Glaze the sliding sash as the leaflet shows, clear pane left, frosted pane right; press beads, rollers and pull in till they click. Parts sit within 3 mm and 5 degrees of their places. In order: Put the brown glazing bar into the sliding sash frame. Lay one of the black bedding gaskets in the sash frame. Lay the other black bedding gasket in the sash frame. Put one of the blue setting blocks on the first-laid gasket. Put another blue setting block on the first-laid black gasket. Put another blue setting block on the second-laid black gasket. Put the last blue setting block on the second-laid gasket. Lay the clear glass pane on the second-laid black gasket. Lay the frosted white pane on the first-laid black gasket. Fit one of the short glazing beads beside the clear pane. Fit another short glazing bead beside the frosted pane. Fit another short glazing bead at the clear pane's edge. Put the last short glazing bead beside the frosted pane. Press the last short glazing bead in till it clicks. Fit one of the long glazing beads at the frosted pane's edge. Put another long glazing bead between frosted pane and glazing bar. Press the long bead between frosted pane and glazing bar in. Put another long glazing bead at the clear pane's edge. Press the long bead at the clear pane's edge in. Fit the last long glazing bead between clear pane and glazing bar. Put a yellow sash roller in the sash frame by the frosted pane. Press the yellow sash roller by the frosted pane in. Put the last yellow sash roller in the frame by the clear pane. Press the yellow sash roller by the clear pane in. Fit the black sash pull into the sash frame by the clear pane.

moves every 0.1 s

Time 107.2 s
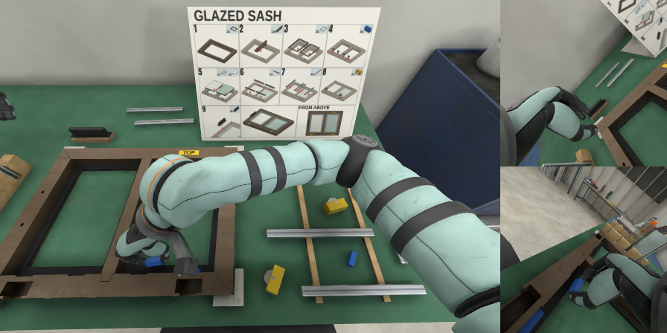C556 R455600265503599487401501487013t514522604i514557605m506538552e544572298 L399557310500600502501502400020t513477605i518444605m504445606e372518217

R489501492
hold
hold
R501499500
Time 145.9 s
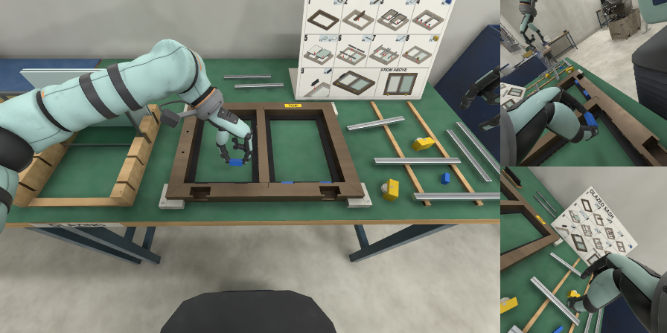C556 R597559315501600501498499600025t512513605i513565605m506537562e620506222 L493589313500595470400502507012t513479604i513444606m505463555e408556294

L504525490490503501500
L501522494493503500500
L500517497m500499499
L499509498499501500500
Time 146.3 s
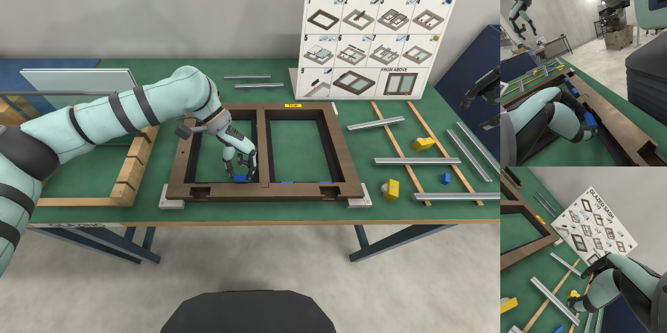C556 R597558315501600501498499600025t512513605i513565605m506537562e620506221 L495599310497591460401502510013t513479604i513444606m505463554e412562294

hold
hold
hold
L500500498500499499500
L500502497500499498500
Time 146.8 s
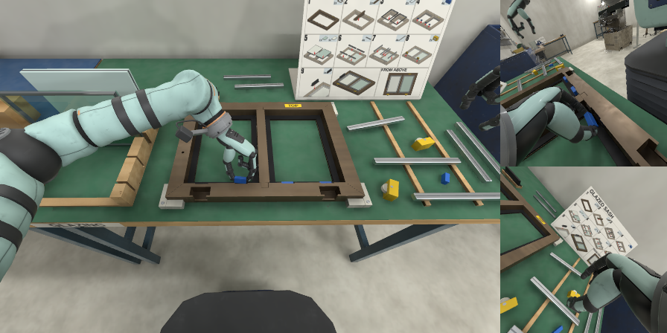C556 R597558315501600501498499600025t512513605i513565605m506537562e620506222 L495600310497591459401502511013t513479604i513444606m505462553e412563294

L500502496500500498500
L500502496
L502501498500499499500
L503499499500497500500
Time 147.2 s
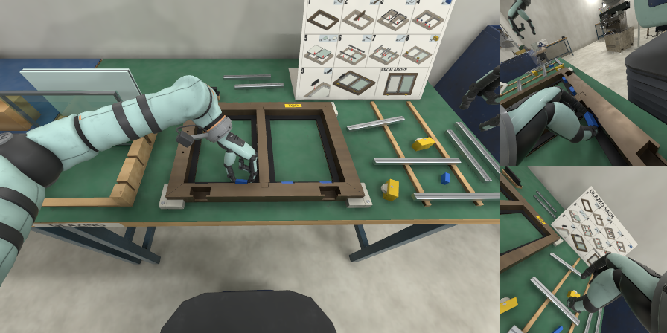C556 R597558315501600501498499600025t512513605i513565605m506537562e620506222 L496601309500591459401504510013t513479604i513444606m505462553e411565294

L501499499500495500500
L499498498500494500500
L498498497500494500500
L498498497500494499500t502486497i501512497
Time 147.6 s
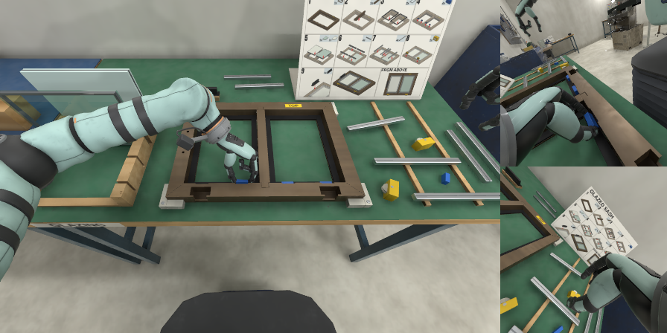C556 R597558315501600501498499600025t512513605i513565605m506537562e620506222 L496601308503591459400504501013t513480605i513445606m505462553e409565293

L499499499500496500500t500495499i500504499
Lt500501500i500499500
Lt500501500
Lt500502500i501498500
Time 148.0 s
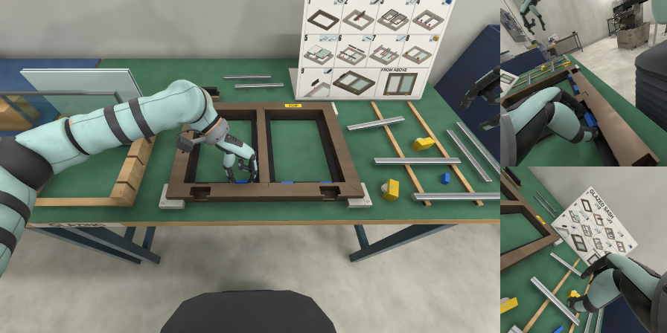C556 R597558315501600501498499600025t512513605i513565605m506537562e620506222 L496601308504591459400504498016t513482605i513443606m505462553e408565292

Lt500502500i500498500
Lt500505500i500494500m500500501
Lt500506500i500493500m500501505
Lt500503500m500500505
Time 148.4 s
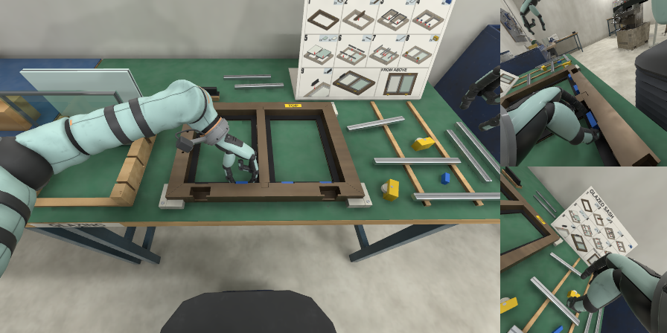C556 R597558315501600501498499600025t512513605i513565605m506537562e620506222 L496601308504591459400504498021t513485605i513439606m505462554e408565292

Lm500500505
Li499499500m500500505
hold
hold
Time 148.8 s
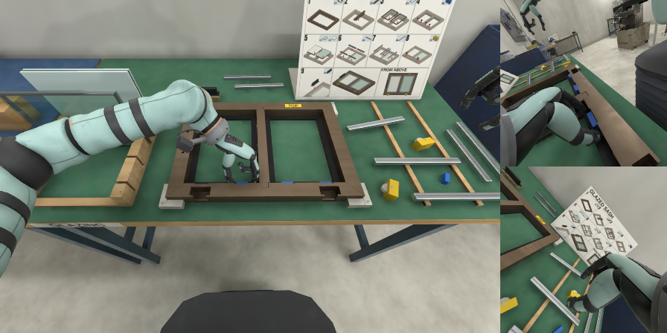C556 R597558315501600501498499600025t512513605i513565605m506537562e620506222 L496601308504591459400504498025t513487605i513435606m505463561e408565292

hold
Lm500500501
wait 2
L499494501
L499489503
L499488503
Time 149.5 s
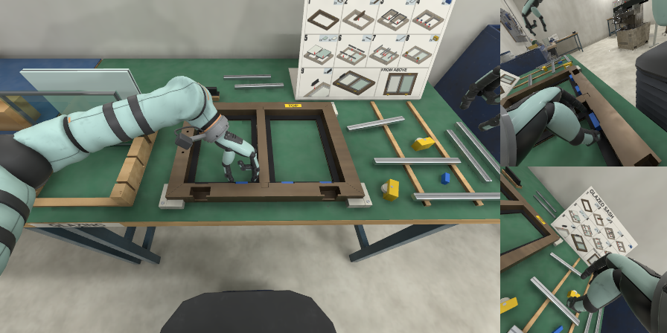C556 R597558315501600501498499600025t512513605i513565605m506537562e620506222 L496599309504591459400504498025t513487605i512435606m505463562e408563293

L499489502
L499493501
hold
hold
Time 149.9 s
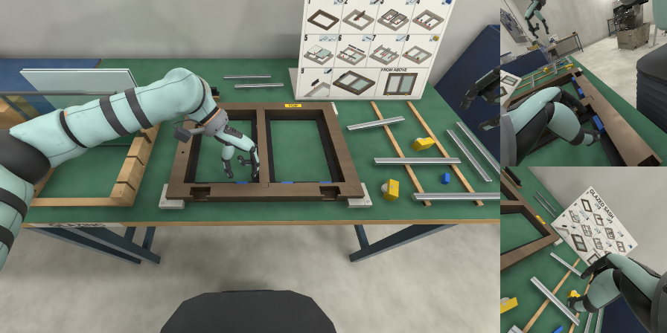C556 R597558315501600501498499600025t512513605i513565605m506537562e620506222 L496597310504591459400504498025t513487605i512435606m505463562e409562293

R505505498500504500500t500499500i500502500 L494490499501498500500
R513512497500508500500 L487481499502496500500
R520518495500512500500 L474479498504492502500
R524522494500515499500t501499500 L461480498506487503500
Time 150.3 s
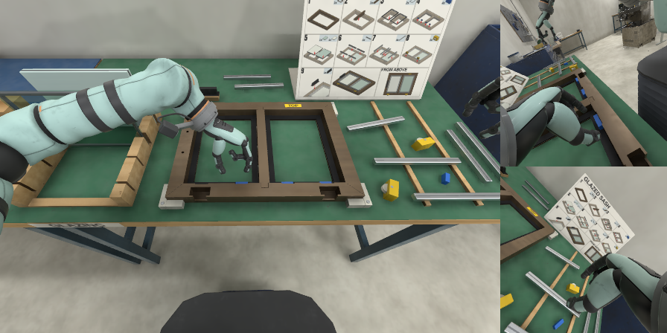C556 R601563315501600500506500600027t512513605i513566605m506537562e619504221 L492592310506592461400503493025t513487605i512435606m505463562e401557290

R524523494500516499500 L454481499507485504500
R524523494500516500500 L451482499507485504500
R525526494500516500500 L453483499507485504500
R525528495500517499500 L454482499507485505500
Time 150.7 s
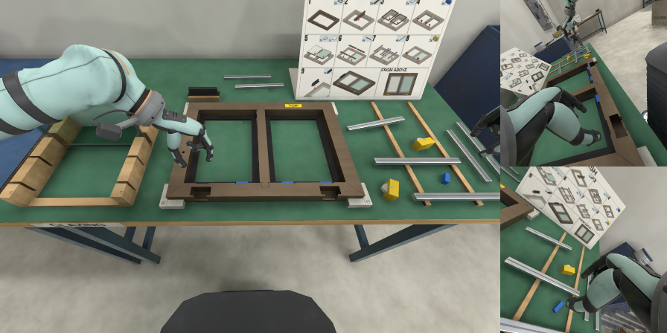C556 R612574313501600500530500595027t513512605i513567605m506537562e618503223 L472584310508596474404500471025t513487605i512435606m505463562e383548276

R518532496500516499500 L455482498507485505500
R510534497500514499500 L455483497507485504500
R505532497500510499500 L454483498507485504500
R501528498500505500500 L453482500507485505500
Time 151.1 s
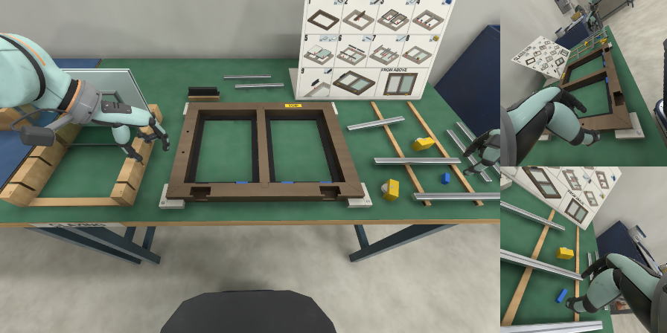C556 R619591311501600499551500586028t513512605i513567605m506537562e622509229 L449576311506599489416499446025t513487605i512435606m505463562e372537257

R499522499500502500500 L453481500507486504500
R500515499 L453481498506487504500
R500506499 L452481497505490504500
L452480498504493502500
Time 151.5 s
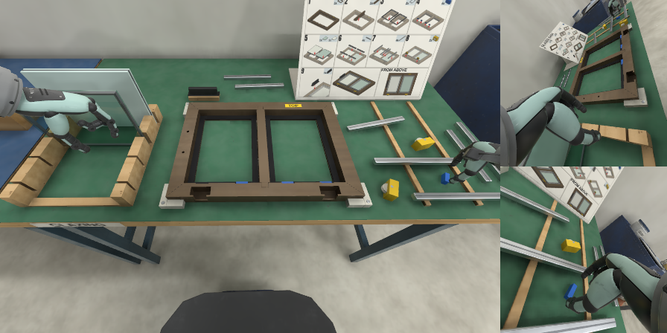C556 R619598312501600499553501585028t513512605i513567605m506537562e625514232 L428568311502600499428501431025t513487605i512435606m505463562e368526237

L451480500502496501500
L451480502500498501500
R500499500 L456482503
L463485502
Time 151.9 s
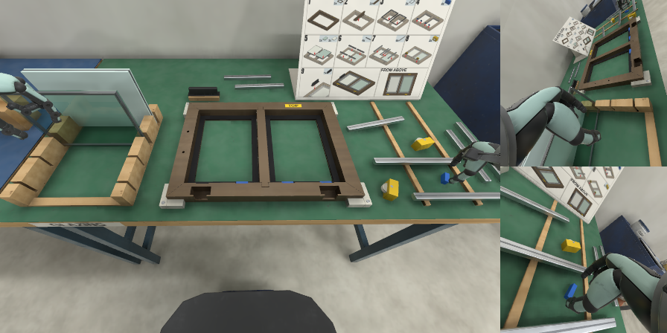C556 R619598312501600499553500585028t513512605i513567605m506537562e625514232 L408560312502600501431502428025t513487605i512435606m505463562e370520228

L472488499
L482492497
L491496498
hold
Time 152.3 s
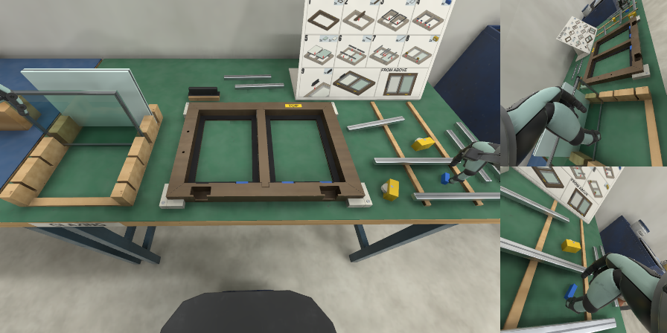C556 R619598312501600499553500585028t513512605i513567605m506537562e625514232 L399557312501600501431502428025t513487605i512435606m505463562e370519226

R500499499
hold
hold
hold
R500498498
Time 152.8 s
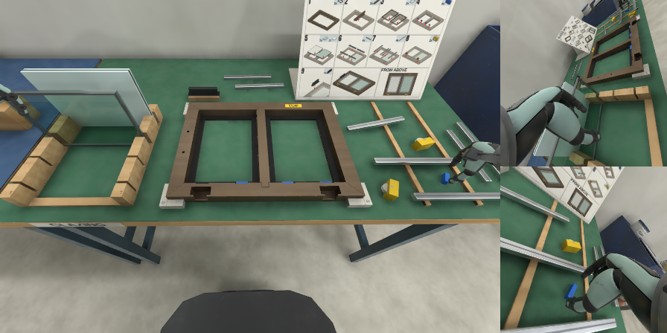C556 R619598312501600499553500585028t513512605i513567605m506537562e625514232 L399557312501600501431501428025t513487605i512435606m505463562e370519226

R499498498
hold
hold
hold
R504506498501498500500
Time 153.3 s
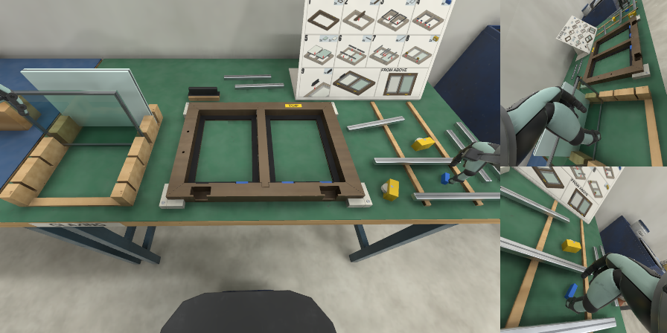C556 R619598312501600499553500585028t513512605i513567605m506537562e625514232 L399557312501600501431501428025t513487605i512435606m505463562e370519226

R506513497501496500500
R504514497501497501500
R502512498t500503500i500497500
R500506499t500509500i500492500
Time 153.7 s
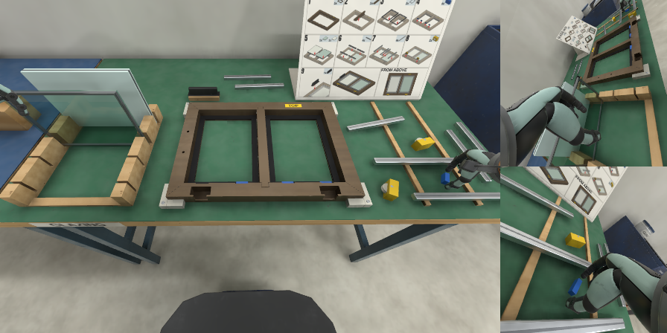C556 R621604311500600500549500587027t513512605i513566605m506537562e626517232 L399557312501600501431501428025t513487605i512435606m505463562e370519226

R500501499500501499500t500512500i500488500
Rt500512500i501488500
Rt500511500i501488500
Rt500502499i501496499
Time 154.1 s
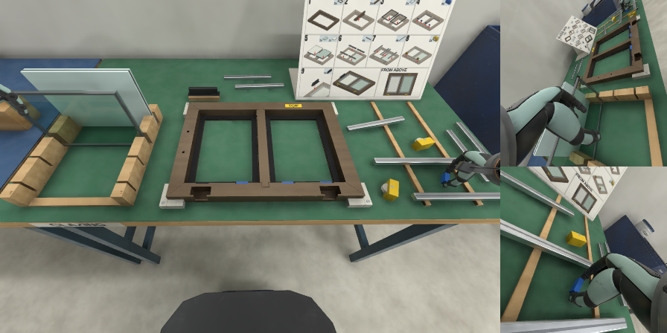C556 R621605311501600500550499586014t513521605i513558606m506537562e627517233 L399557312501600501431501428025t513487605i512435606m505463562e370519226

R500497498t501508497i502490497m500499499
R501489498t501515495i502485494m500500497
R502477498500499500500t502517495i502485495
R498467498500494500500t502518495i502484495m500500497
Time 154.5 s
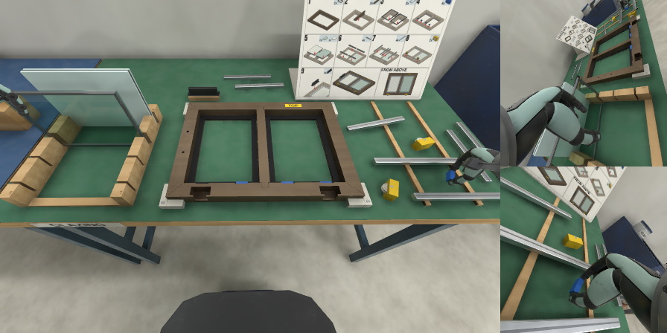C556 R621602311501600500550500587013t513521605i513556605m506537560e625513231 L399557312501600501431501428025t513487605i512435606m505463562e370519226

R492463499500490500500m500500497e487477488
R481472499500486500500
R470485499499483500500m500500497
R463493499499483500500
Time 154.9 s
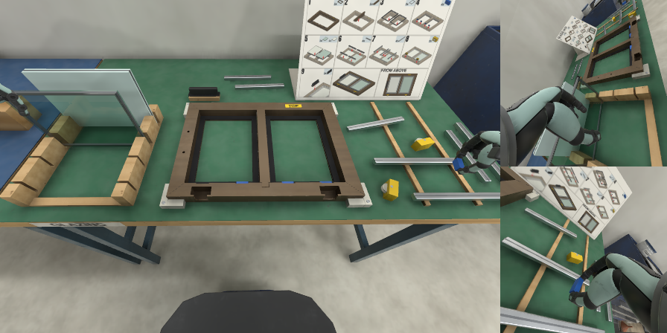C556 R613589311502600500531500595013t513521604i513556605m506537556e620506228 L399557312501600501431501428025t513487605i512435606m505463562e370519226

R459496499500482500500
R456497499500482501500m500500498
R455498499500482501500
R454499498500482501500
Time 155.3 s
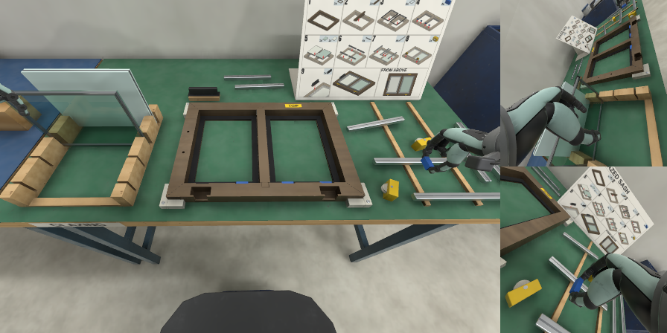C556 R594587311502600500504500600013t513521604i513556605m506537554e622508229 L399557312501600501431501428025t513487605i512435606m505463562e370519226

R454500498500482501500
R454500498500482501500m500501499
R454499498500481501500
R455499498500481501500e517560527
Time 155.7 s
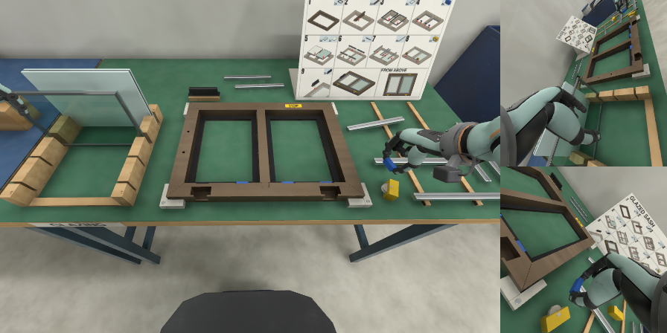C556 R574588310502600500476500597013t513521604i513556605m506538553e629523237 L399557312501600501431501428025t513487605i512435606m505463562e370519226

R456500498500482501500e509559533
R455500499500482501500
R454499500500482501500
R455499499499482501500
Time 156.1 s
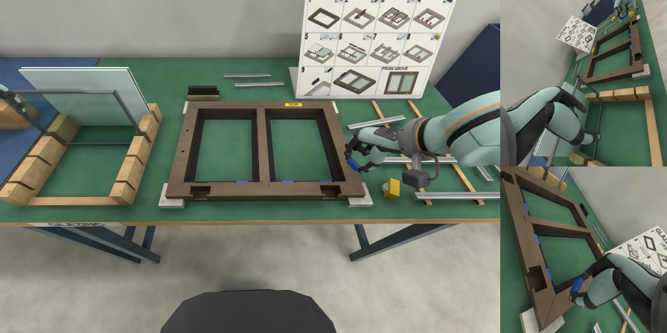C556 R554587310501600500450500587013t513521604i513556605m506538553e629546253 L399556312501600501431501428025t513487605i512435606m505463562e370519226

R456500498497482502500
R457499499496483502500
R458498500496483503500
R458498500495483503500
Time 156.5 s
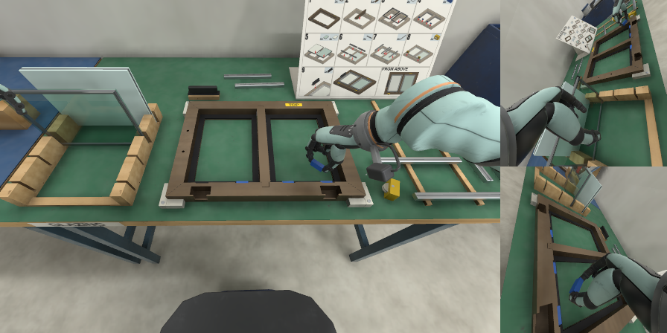C556 R534588310499600495429503570013t513521604i513556605m506538553e620557271 L399556312501600501431501428025t513487605i512435606m505463562e370519225

R459498499494483503500
R458498499494484504500
R456497499495484504500
R457497499495483503500e460513527
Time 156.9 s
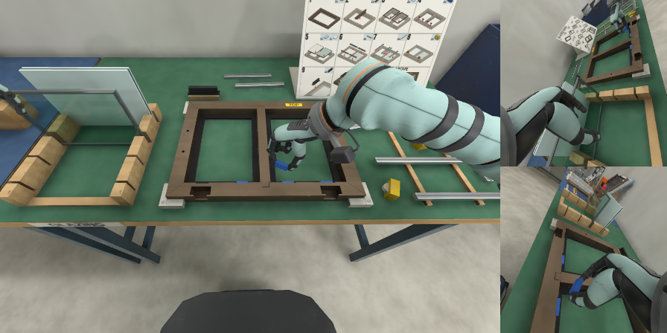C556 R518587310498599486415505552013t513521604i513556605m506538553e605562286 L399557312501600501431501428025t513487605i512435606m505463562e370519225

R459498499495483503500e459513523
R460499499495484504500t503518495
R460501499494484504500
R460503499494484503500
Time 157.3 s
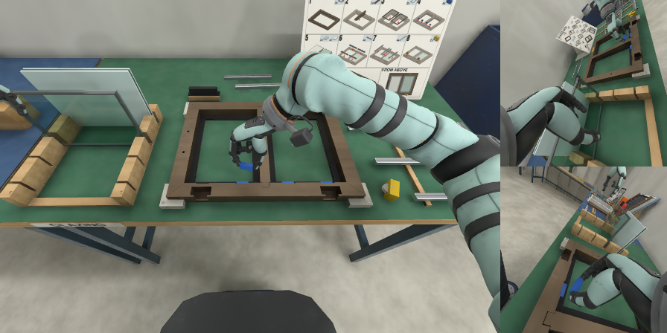C556 R497588310499597475403505524013t514521605i513556605m506538553e586567296 L399557312501600501431501428025t513487605i512435606m505463562e370519225

R459505499495484503500
R461508500495485504500
R466512500494486503500
R473517500494487502500
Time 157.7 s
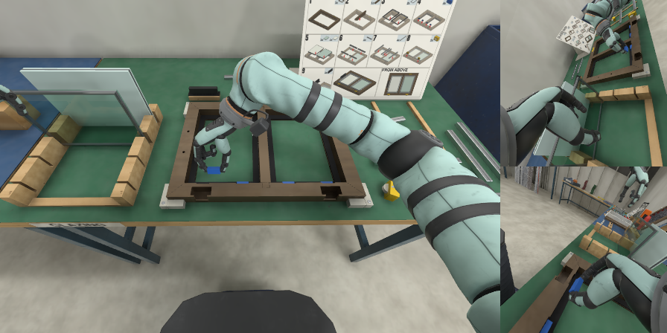C556 R479592310502594466400502499013t514522605i513556605m506538553e566569300 L399557312501600501431501428025t513487605i512435606m505463562e371519225

R481522500495489502500
R491520500496493501500
R498515499498497501500
R501508498
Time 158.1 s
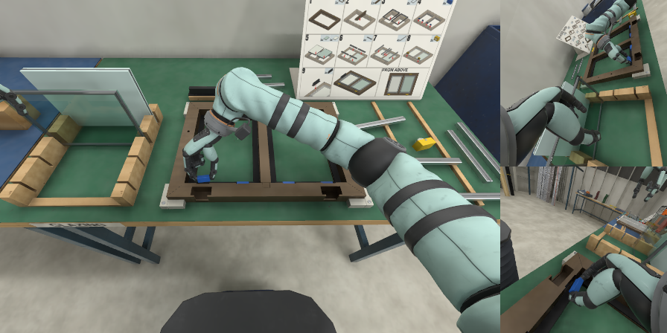C556 R474601310505592460401500487013t514522605i513556605m506538553e557574299 L399557312501600501431501428025t513487605i512435606m505463562e371519225

hold
hold
R501499500
hold
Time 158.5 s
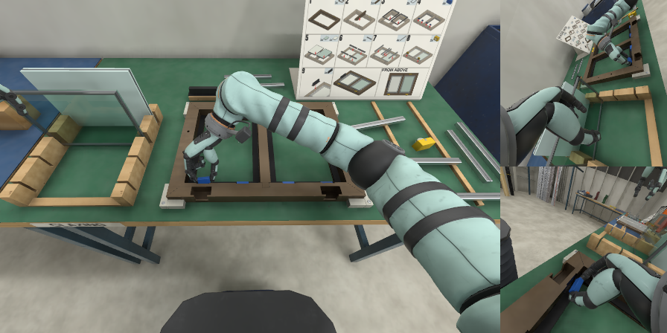C556 R474601310505592461401500487013t514522605i513556605m506538553e557574299 L399557312501600501431501428025t513487605i512435606m505463562e371519225

hold
R502500498499499500500
R502502496498499500500
R502502496
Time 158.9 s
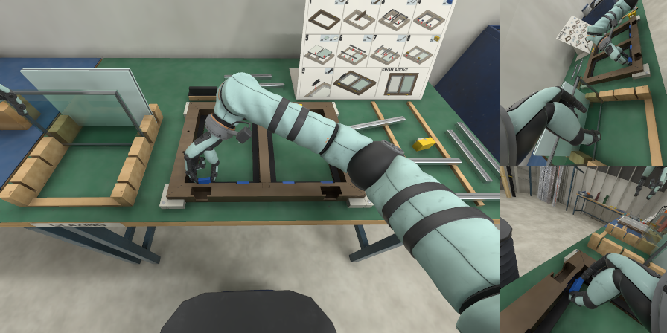C556 R474602309505591459401500486013t514522605i513556605m506538553e557575298 L399557312501600501431501428025t513487605i512435606m505463562e371519225

R501501497
R499500498
R498499498500502501500
R499499498500504501500
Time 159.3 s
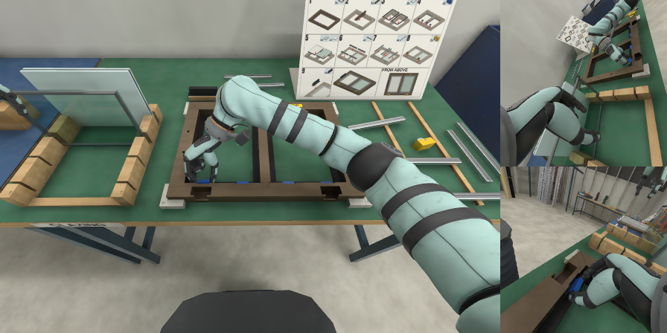C556 R473603309504591459401499487013t514521605i513556605m506538553e557576298 L399557312501600501431501428025t513487605i512435606m505463562e371519225

R501499498500506500500
R502499498500507500500
R502499498500506500500t500513497i501487497
R502499498500504500500t500504499i500496499
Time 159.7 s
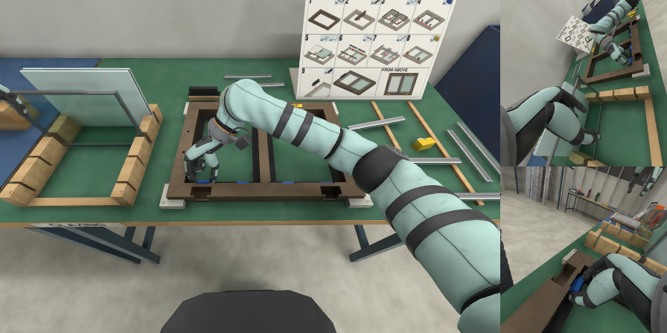C556 R473603308501591459400499496013t514521605i513556605m506538553e560577298 L399557312501600501431501428025t513487605i512435606m505463562e371519225

Rt500499500i500501500
Rt500499500
Rt500498500i500502500
Rt500498500i500502500
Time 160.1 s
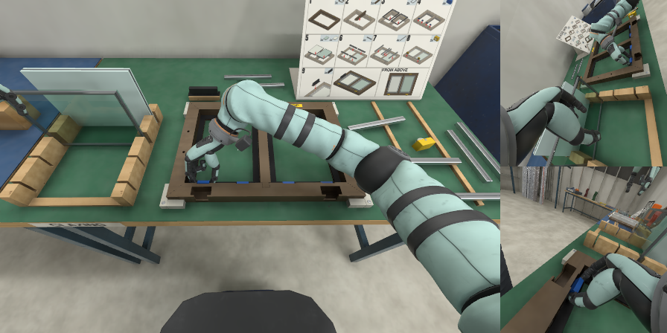C556 R474603308500591458400499498016t514520605i513558606m506538553e561577297 L399557312501600501431501428025t513487605i512435606m505463562e371519225

Rt500494500i501506500m500500501
Rt499492500i500508500m500499505
Rt498492500i500508500m500498506
Ri500503500m500499506
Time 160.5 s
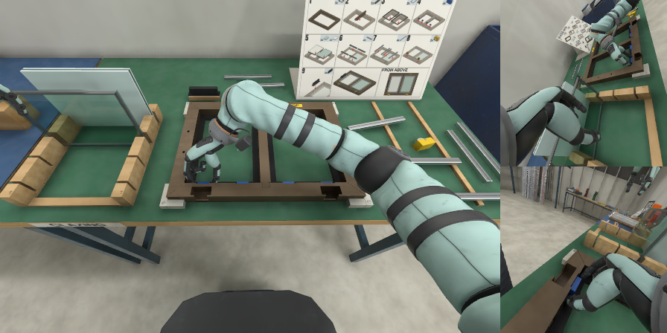C556 R474603308500591458400499498025t514514605i513566606m506537557e561577297 L399557312501600501431501428025t513487605i512435606m505463562e371519225

Ri499500500m499500505
Rt498497500
Rt497498500
Ri500499500m500500501
R501499500t497499500
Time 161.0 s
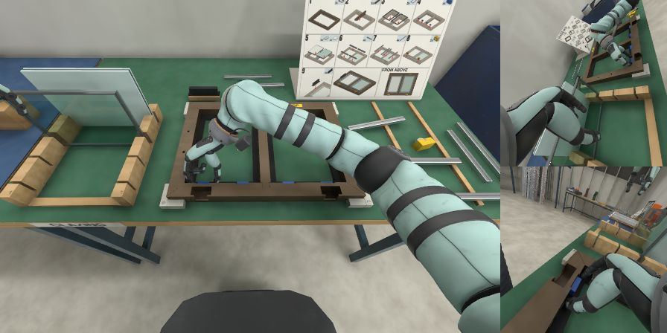C556 R474603308500591458400499498028t513511605i512566606m505537562e561577298 L399557312501600501431501428025t513487605i512435606m505463562e371519225

R501495502t497500500
R501490503t497501499
R501488503t500502500
R501489503t502502500
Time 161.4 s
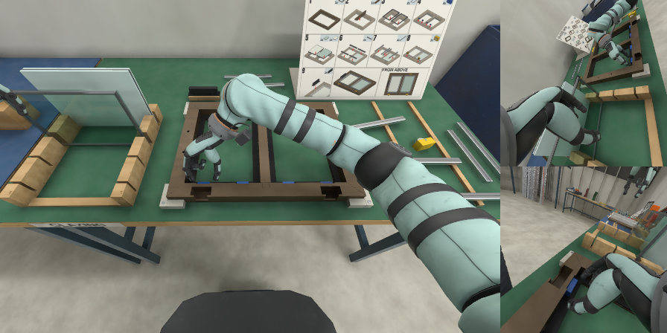C556 R474600309500591458400499498027t511512604i513565606m505537562e560575298 L399557312501600501431501428025t513487605i512435606m505463562e371519225

R501493501
hold
R501498499
hold
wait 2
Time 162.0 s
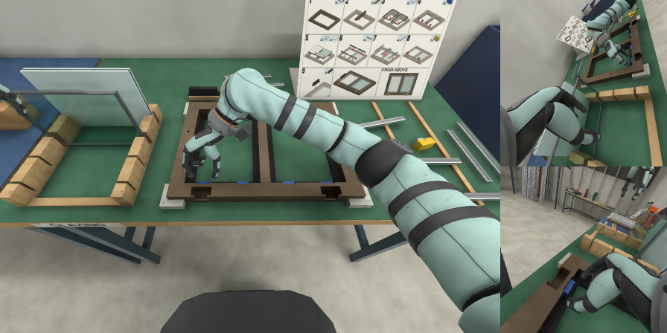C556 R474598310500591458400499498026t513513604i513565606m505537562e560574299 L399557312501600501431501428025t513487605i512435606m505463562e371519225

R506489499501500500500 L501489499501498500500
R513480499502500500500 L501480501501496500500
R527478498505500500500 L502475506500491501500
R541479498508500500500e536494497 L503475512500486501500
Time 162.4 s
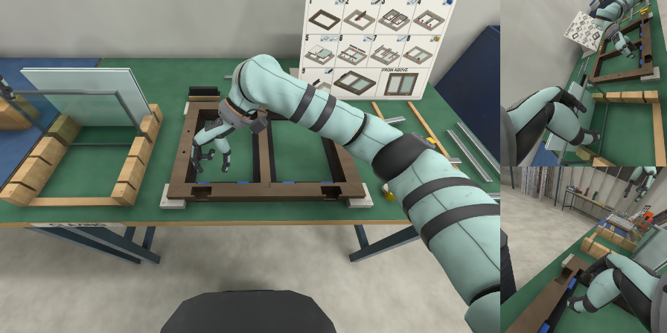C556 R482591310500593464400499498026t513513604i513565606m505537562e567571299 L399549314500600501439501421025t513487605i512435606m505463562e371519227

R549481500510500500500 L503481516500484500500
R551483501510500500500 L502488518501484500500
R552485501509500500500 L501494520501483500500
R553485501508501499500 L501496521501483500500
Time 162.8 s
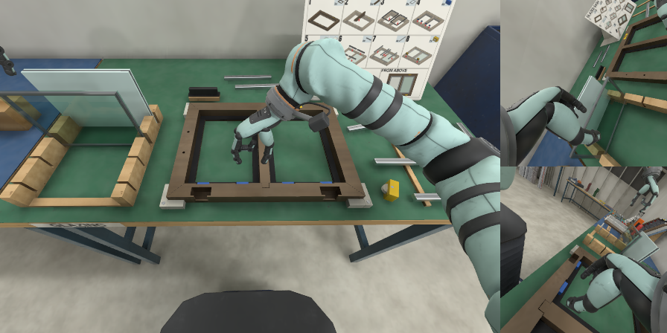C556 R501585311499597478400499499026t513513604i513565606m505537562e587568295 L399545322501600501458502409025t513487605i512435606m505463562e369523234

R553485502506504499500 L503499520501483501500e501508523
R552485502505507499500 L503503519500483501500
R552486501504509498500 L503506517500483500500
R552487501503511498500e538489471 L502510515501484500500
